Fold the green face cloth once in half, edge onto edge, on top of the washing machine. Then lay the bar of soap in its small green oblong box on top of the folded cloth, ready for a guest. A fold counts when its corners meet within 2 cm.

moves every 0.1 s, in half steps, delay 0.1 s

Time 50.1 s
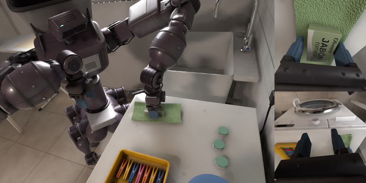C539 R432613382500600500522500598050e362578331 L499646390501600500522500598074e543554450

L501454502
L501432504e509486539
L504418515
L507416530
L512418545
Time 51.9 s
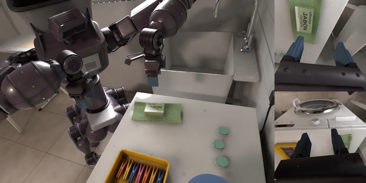C539 R432613382500600500522500598050e362578331 L503613405501600500522500598074e548552478

done
